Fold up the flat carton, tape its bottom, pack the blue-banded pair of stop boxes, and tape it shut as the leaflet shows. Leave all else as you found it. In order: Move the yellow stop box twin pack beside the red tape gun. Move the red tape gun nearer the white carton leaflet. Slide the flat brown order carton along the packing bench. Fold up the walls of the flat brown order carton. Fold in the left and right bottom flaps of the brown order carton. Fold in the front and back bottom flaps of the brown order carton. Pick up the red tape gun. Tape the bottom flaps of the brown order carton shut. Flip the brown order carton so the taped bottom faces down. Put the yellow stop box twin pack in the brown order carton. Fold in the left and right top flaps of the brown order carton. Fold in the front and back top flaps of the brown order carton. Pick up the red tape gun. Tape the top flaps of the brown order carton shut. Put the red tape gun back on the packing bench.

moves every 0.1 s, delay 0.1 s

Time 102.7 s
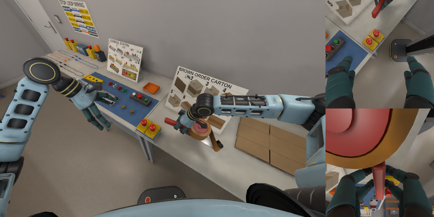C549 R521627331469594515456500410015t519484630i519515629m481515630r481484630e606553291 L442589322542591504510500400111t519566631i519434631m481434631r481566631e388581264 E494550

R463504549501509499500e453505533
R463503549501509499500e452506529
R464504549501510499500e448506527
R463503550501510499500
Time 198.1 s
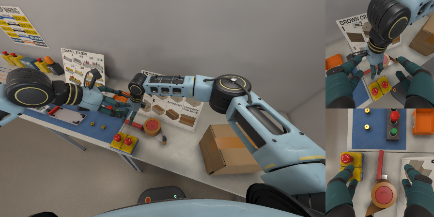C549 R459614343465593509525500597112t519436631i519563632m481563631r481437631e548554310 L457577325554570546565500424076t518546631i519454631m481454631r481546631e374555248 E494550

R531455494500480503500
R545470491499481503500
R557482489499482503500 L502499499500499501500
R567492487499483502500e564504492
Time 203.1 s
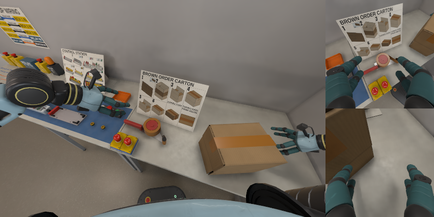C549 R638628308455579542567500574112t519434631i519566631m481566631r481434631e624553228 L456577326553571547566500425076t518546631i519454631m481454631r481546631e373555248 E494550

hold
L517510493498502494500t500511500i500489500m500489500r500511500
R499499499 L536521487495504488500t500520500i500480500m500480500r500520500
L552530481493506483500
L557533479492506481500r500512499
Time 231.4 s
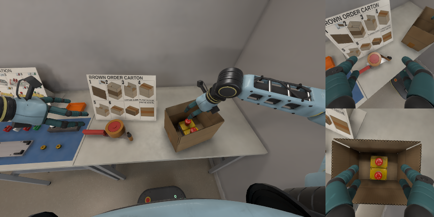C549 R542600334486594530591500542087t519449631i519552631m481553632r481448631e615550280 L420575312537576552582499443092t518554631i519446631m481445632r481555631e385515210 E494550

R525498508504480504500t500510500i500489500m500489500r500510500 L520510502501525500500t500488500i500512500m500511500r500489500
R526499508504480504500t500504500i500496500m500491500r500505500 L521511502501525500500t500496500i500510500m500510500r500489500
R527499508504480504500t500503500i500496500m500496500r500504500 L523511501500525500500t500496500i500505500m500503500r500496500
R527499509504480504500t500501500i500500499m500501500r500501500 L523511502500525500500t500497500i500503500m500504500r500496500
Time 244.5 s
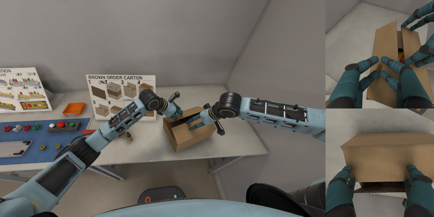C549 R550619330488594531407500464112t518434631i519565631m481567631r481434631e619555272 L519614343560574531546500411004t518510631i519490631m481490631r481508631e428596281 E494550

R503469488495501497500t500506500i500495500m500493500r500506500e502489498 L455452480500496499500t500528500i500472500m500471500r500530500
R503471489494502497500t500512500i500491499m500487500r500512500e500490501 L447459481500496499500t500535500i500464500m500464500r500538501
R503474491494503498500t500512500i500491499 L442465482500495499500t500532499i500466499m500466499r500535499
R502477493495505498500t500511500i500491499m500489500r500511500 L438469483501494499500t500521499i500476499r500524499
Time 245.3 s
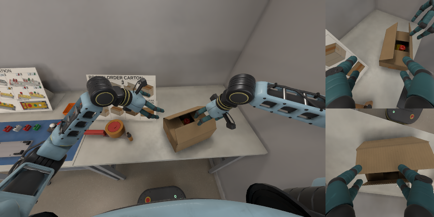C549 R552603326493597524404500472074t518456631i519546632m481546631r481453632e620550271 L485589332557572540557500418097t518557631i519443631m481444631r481557631e405592273 E494550

R500488504500511500500t500504500i500490500m500490500r500511500 L436471484500494499500
R500488504500511500500t500505500i500496500m500496500r500504500 L436471484500493499500
R501489503500511500500i500496500m500496500r500504500 L439473485501494500500e464480466
R501492502t500504499i500495499m500495499r500505499 L456480488501495500500
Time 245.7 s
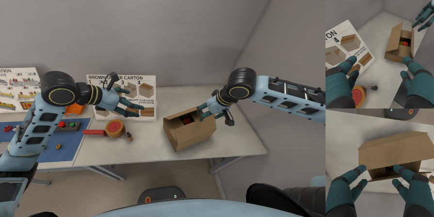C549 R552600327496597524401500484057t518464631i519537632m481537631r481463632e619549273 L465580328555571544563500422098t518557631i519443631m481443631r481557631e392588263 E494550

Rt500511498i500484497m500483497r500516497
R500498500500502500500t500504499i500495499m500495499r500505499 L491495497
Rt500498500i500502500m500503500r500498500
Rt500494501i500507501
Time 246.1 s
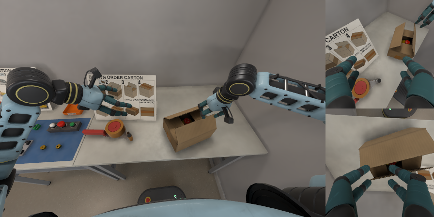C549 R553598328498597524401500490040t518471630i519527630m481527630r481472630e619549274 L457576326554570547565500424098t518557631i519443631m481443631r481557631e386584257 E494550

hold
L499499498
B500500501
B500503508
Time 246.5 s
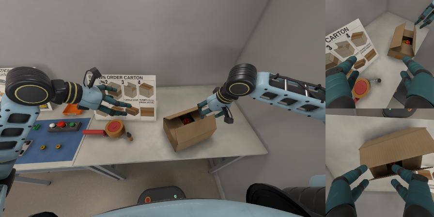C549 R553598328498597524401500490052t518466631i519534631m481534631r481466631e619549274 L456576326554570547565500424098t518557631i519443631m481443631r481557631e385584256 E494550

B500507521
B500513536
B499517550
B499521561
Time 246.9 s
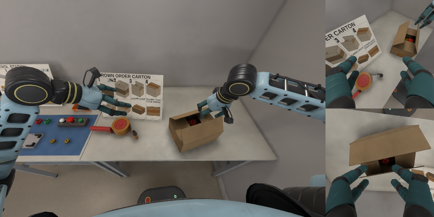C549 R552598328497597524401500490052t518466631i519534631m481534631r481466631e619549272 L456576326553571547565501424098t518557631i519443631m481443631r481557631e385584258 E494550

B498524569
B498526574
B498525575
B499524571
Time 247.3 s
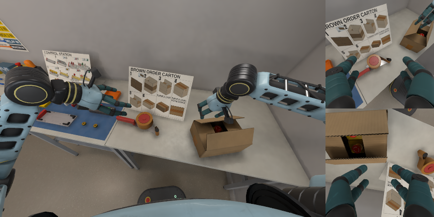C549 R553598328498597524401500490052t518466631i519534631m481534631r481466631e621549271 L456576326554570547565500424098t518557631i519443631m481443631r481557631e388584259 E494550

B499522564
B499519555
B499515543
B499510529
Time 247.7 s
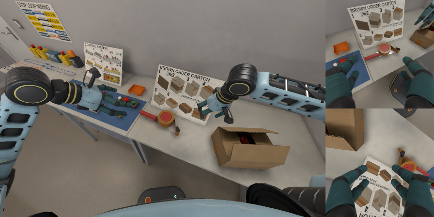C549 R553598328498597524401500490052t518466631i519534631m481534631r481466631e621549272 L456576326554570547565500424098t518557631i519443631m481443631r481557631e387584258 E494550

B500504513
hold
hold
hold
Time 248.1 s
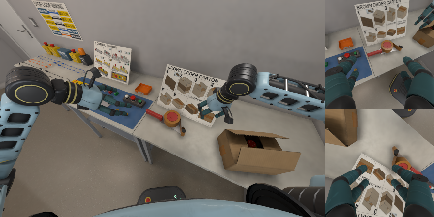C549 R553598328498597524401500490052t518466631i519534631m481534631r481466631e619549274 L456576326554570547565500424098t518557631i519443631m481443631r481557631e386584257 E494550

hold
hold
hold
hold
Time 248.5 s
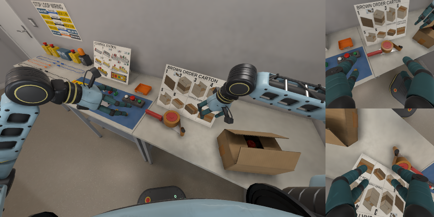C549 R553598328498597524401500490052t518466631i519534631m481534631r481466631e619549274 L456576326554570547565500424098t518557631i519443631m481443631r481557631e386584257 E494550

hold
R493503503498508501500
R485506508496515501500
R477509511494521501500
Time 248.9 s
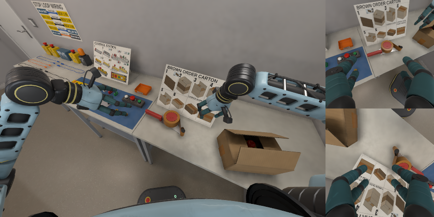C549 R552598329498597523400500493052t518466631i519534631m481534631r481466631e618549275 L456576326553570547565500424098t518557631i519443631m481443631r481557631e385584257 E494550

R475510513494523501500
R475510513494524502500
R475510513494524502500
R475510512494525502500
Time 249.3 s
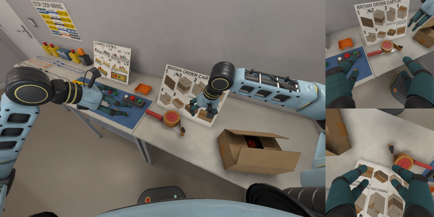C549 R544601333502599516402499519052t518466631i519534631m481534631r481466631e611549285 L456576326554570547565500424098t518557631i519443631m481443631r481557631e385584256 E494550

R475510512495524502500
R475510512495524503500
R475510513495524503500
R476510513495524504500e476502519
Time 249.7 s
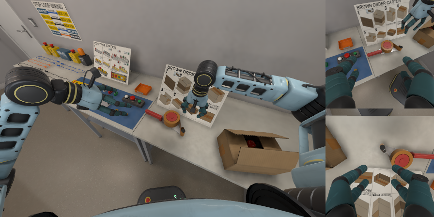C549 R536605337503600508411499545052t518466631i519534631m481534631r481466631e603551294 L456576326553570547565500424098t518557631i519443631m481443631r481557631e385584256 E494550

R476510513495524504500
R476510512496524505500
R476510512496524505500
R476510512496524505500
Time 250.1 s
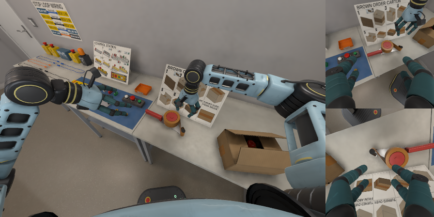C549 R528608341500600502426499567052t518466631i519534631m481534631r481466631e595551300 L456576326554570547565500424098t518557631i519443631m481443631r481557631e385584256 E494550

R476510512496524505500
R476510512497525505500
R476510512498525506500
R476510511498524506500
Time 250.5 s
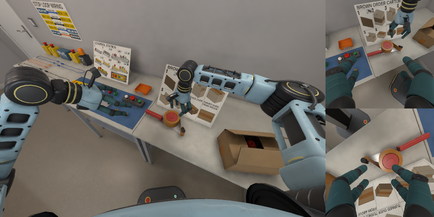C549 R521612346495600498447499585052t518466631i519534631m481534631r481466631e588554304 L456576326554570547565500424098t518557631i519443631m481443631r481557631e385584256 E494550

R477510511498524507500
R476510511498524507500
R476510512499524507500
R476510512500524507500
